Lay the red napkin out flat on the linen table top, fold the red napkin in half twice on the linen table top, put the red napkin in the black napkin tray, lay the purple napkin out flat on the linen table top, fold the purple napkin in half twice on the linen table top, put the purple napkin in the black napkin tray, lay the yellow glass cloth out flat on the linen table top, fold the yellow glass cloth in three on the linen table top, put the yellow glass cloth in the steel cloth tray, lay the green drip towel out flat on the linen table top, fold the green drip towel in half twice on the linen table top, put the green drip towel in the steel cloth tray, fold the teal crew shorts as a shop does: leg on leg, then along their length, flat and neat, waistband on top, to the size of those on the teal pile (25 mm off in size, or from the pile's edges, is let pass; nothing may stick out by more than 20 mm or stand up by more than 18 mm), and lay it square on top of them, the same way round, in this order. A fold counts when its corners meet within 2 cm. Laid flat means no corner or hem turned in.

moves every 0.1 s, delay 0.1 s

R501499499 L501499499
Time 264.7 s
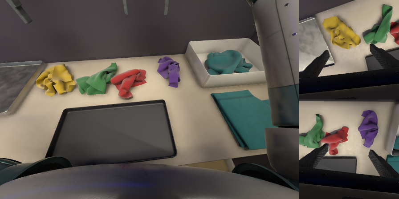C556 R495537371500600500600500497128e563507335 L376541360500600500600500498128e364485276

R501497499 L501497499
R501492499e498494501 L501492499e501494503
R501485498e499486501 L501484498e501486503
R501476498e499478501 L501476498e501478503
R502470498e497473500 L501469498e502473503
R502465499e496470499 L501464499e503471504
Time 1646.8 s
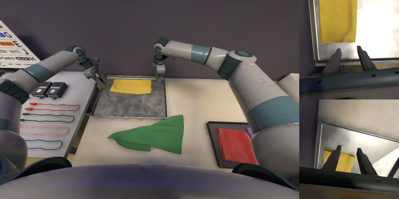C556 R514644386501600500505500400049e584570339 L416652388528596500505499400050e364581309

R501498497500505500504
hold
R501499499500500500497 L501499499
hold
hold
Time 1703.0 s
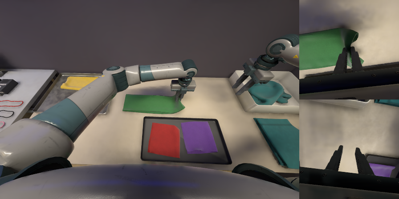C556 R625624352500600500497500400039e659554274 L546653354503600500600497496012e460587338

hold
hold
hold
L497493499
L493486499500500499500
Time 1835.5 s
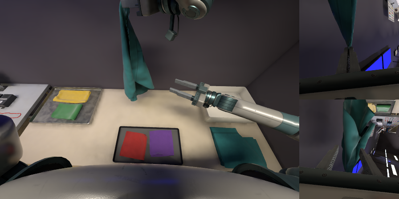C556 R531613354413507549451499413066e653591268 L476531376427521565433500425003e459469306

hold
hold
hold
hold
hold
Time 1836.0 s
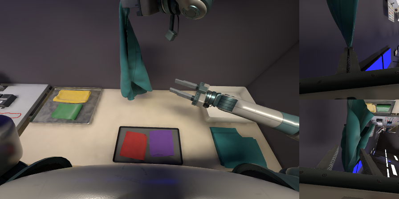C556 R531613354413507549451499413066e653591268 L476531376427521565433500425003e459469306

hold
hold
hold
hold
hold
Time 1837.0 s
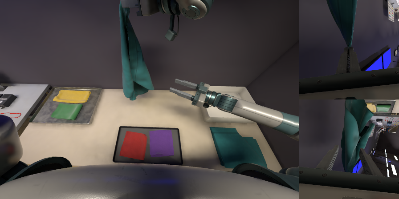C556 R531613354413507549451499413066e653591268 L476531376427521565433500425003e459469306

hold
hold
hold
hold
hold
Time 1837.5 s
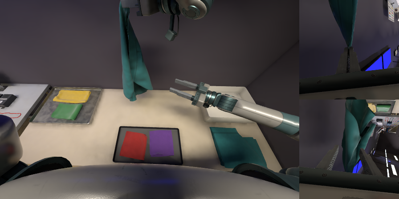C556 R531613354413507549451499413066e653591268 L476531376427521565433500425003e459469306

hold
hold
hold
hold
hold
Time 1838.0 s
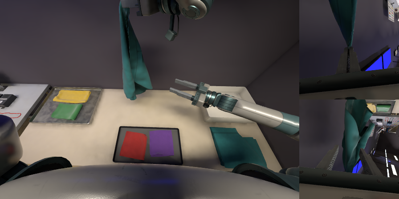C556 R531613354413507549451499413066e653591268 L476531376427521565433500425003e459469306

hold
hold
hold
hold
hold
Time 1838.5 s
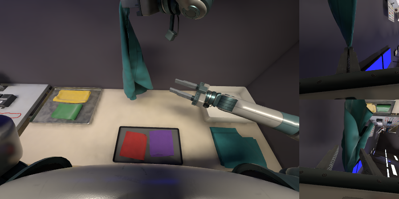C556 R531613354413507549451499413066e653591268 L476531376427521565433500425003e459469306

hold
hold
hold
hold
hold
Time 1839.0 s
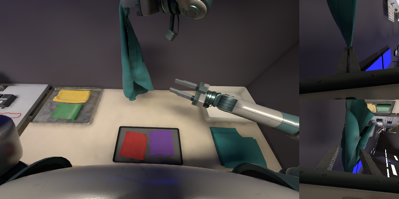C556 R531613354413507549451499413066e653591268 L476531376427521565433500425003e459469306

hold
hold
hold
hold
hold
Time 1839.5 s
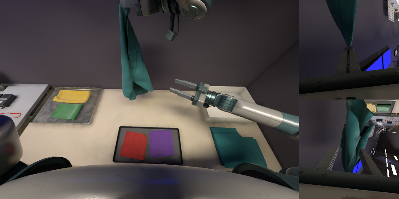C556 R531613354413507549451499413066e653591268 L476531376427521565433500425003e459469306

hold
hold
hold
hold
hold
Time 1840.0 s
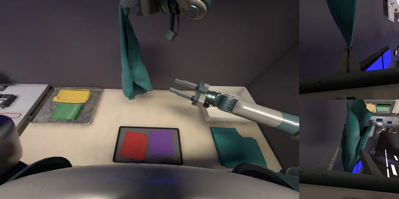C556 R531613354413507549451499413066e653591268 L476531376427521565433500425003e459469306

hold
hold
hold
hold
hold
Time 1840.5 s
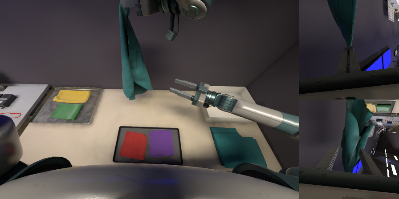C556 R531613354413507549451499413066e653591268 L476531376427521565433500425003e459469306

hold
hold
hold
hold
hold
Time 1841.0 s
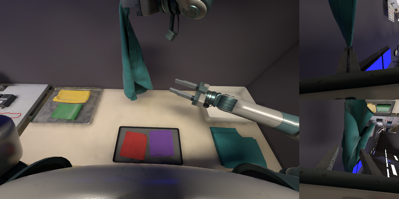C556 R531613354413507549451499413066e653591268 L476531376427521565433500425003e459469306

hold
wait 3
R495500498499501503503 L498497499
R490500497497501507497 L498496499
R484502496494502513500 L498493500
R481501496491502517496 L498491501
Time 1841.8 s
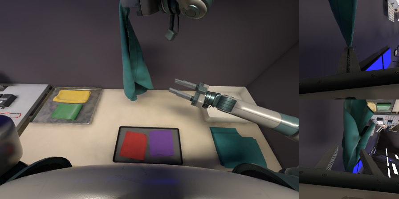C556 R529614354413505549450497413065e652594267 L476531376427521565433500425003e458469306

R478502495490502520500 L499490501
R477502495489503521500e472550487 L499490501e501498497
R477503496489503521500 L499490501
R477503497490503521497 L498490501
R477503498490503521500 L498490501
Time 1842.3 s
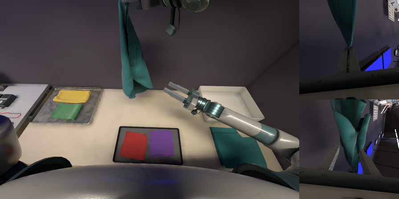C556 R521615353415490552452471417061e642613262 L476527377427521565433500425003e458468305

R477503498490503521500 L498490501
R477502499489503522500 L499490501
R476503499489503522497 L499490501
R476503499489503522507 L499491501
R476503499490502521500 L499491501
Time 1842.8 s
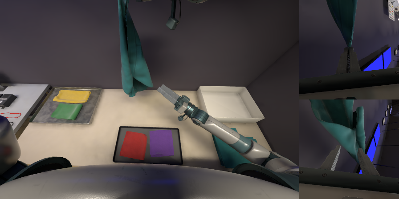C556 R512616352423473558462446425055e626632256 L476524378427521565434500425003e457467304

R475503500492500522500 L499491501
R475503500494498522500 L499491501
R474503500495497523500 L499491501
R474503501496497523503 L499492501
R473503501496497523500e458518511 L499492501
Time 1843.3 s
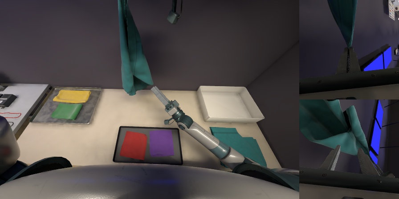C556 R502618353434458562483428432055e608645252 L476521380427521565433500425003e457467303

R473503501496497523494 L498492500
R473503502496497523500 L498492500
R473504502496496523500 L498492500
R472504503496496523500 L499492500
R473504504496497522500 L499493500
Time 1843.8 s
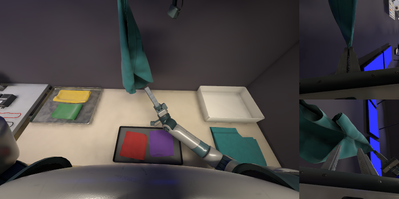C556 R492620354448441562511423437052e590652256 L476518380427521565433500425003e457466303

R476503504497497519500 L499494500
R481502502497498515503 L499495500
R488501501498499510500
R494500499499499505496
L500498498
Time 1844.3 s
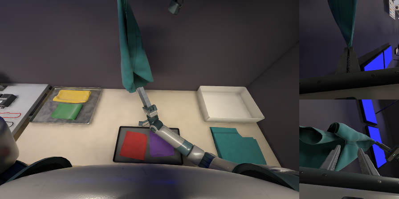C556 R483621355462432563533426441055e573655258 L476516381427521565433500425003e457466302

R500499499500500500500
hold
hold
hold
hold
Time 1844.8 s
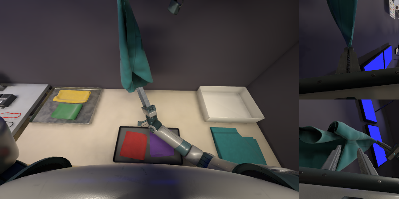C556 R483621356463432563535427441051e572655259 L476516381427521565433500425003e456466302

hold
hold
R500499499 L500498498
hold
L500498498
R500499499
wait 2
